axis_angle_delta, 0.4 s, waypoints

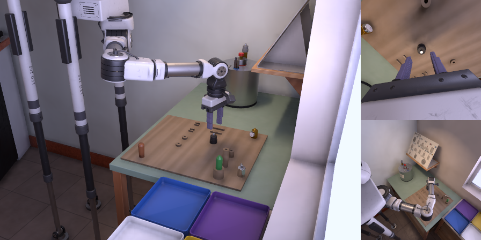R 704 -76 94, 0 1 -100, -32 -95 -1, 48. Base. Camera 1095 -1257 741, -37 81 -46, 91 41 0

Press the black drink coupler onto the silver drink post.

position: 0.0 -0.1 -0.8; rotation: -0.81 -0.52 -0.25 0.2
base: 0.0 0.0 0.0
